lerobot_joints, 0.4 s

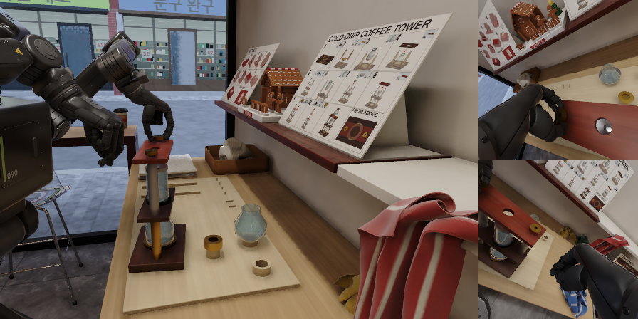R joints 139 51 -96 132 93 -81 72, 367 -140 1094, 0 0 -100, 98 17 0, 0, tips 15 52 119, 24 48 125, 5 39 118, -10 43 56, -22 41 51. L joints 145 28 -110 117 101 -98 124, 403 135 1091, 1 -1 -100, -70 -72 0, 30, tips 14 -24 124, 24 -69 125, 6 -69 125, -10 -40 66, -21 -39 60. Torso joints 235. Base. Camera 642 -770 1281, 0 96 -27, 100 1 2
{"right_j1.pos": 138.7, "right_j2.pos": 51.2, "right_j3.pos": -96.1, "right_j4.pos": 131.9, "right_j5.pos": 93.5, "right_j6.pos": -80.7, "right_j7.pos": 72.2, "right_grip.pos": 0, "right_thumb_x.pos": 15.1, "right_thumb_y.pos": 52.1, "right_thumb_z.pos": 119.2, "right_index_x.pos": 24.1, "right_index_y.pos": 48.4, "right_index_z.pos": 124.9, "right_middle_x.pos": 5.0, "right_middle_y.pos": 39.3, "right_middle_z.pos": 118.2, "right_ring_x.pos": -9.9, "right_ring_y.pos": 42.8, "right_ring_z.pos": 55.8, "right_little_x.pos": -21.7, "right_little_y.pos": 41.4, "right_little_z.pos": 50.9, "left_j1.pos": 145.5, "left_j2.pos": 27.7, "left_j3.pos": -110.3, "left_j4.pos": 117.0, "left_j5.pos": 101.0, "left_j6.pos": -98.2, "left_j7.pos": 123.7, "left_grip.pos": 31, "left_thumb_x.pos": 14.4, "left_thumb_y.pos": -23.9, "left_thumb_z.pos": 124.1, "left_index_x.pos": 23.9, "left_index_y.pos": -68.5, "left_index_z.pos": 125.2, "left_middle_x.pos": 6.0, "left_middle_y.pos": -68.5, "left_middle_z.pos": 124.9, "left_ring_x.pos": -9.8, "left_ring_y.pos": -40.0, "left_ring_z.pos": 65.9, "left_little_x.pos": -21.4, "left_little_y.pos": -39.1, "left_little_z.pos": 59.7, "t1.pos": 235.4, "forward.pos": 0.0, "left.pos": 0.0, "turn_left.pos": 0.0}

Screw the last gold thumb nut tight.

{"right_j1.pos": 138.7, "right_j2.pos": 51.2, "right_j3.pos": -96.1, "right_j4.pos": 131.9, "right_j5.pos": 93.6, "right_j6.pos": -80.7, "right_j7.pos": 72.2, "right_grip.pos": 0, "right_thumb_x.pos": 20.8, "right_thumb_y.pos": 77.9, "right_thumb_z.pos": 101.3, "right_index_x.pos": 17.3, "right_index_y.pos": 29.4, "right_index_z.pos": 114.9, "right_middle_x.pos": 4.5, "right_middle_y.pos": 33.2, "right_middle_z.pos": 113.8, "right_ring_x.pos": -10.1, "right_ring_y.pos": 43.1, "right_ring_z.pos": 56.3, "right_little_x.pos": -21.4, "right_little_y.pos": 41.5, "right_little_z.pos": 50.9, "left_j1.pos": 147.9, "left_j2.pos": 20.5, "left_j3.pos": -116.1, "left_j4.pos": 110.0, "left_j5.pos": 110.6, "left_j6.pos": -101.7, "left_j7.pos": 137.2, "left_grip.pos": 26, "left_thumb_x.pos": 14.6, "left_thumb_y.pos": -21.9, "left_thumb_z.pos": 124.0, "left_index_x.pos": 23.9, "left_index_y.pos": -61.8, "left_index_z.pos": 125.2, "left_middle_x.pos": 6.0, "left_middle_y.pos": -61.8, "left_middle_z.pos": 124.9, "left_ring_x.pos": -9.9, "left_ring_y.pos": -40.8, "left_ring_z.pos": 65.4, "left_little_x.pos": -21.0, "left_little_y.pos": -39.1, "left_little_z.pos": 59.1, "t1.pos": 235.0, "forward.pos": 0.0, "left.pos": -0.1, "turn_left.pos": 0.0}
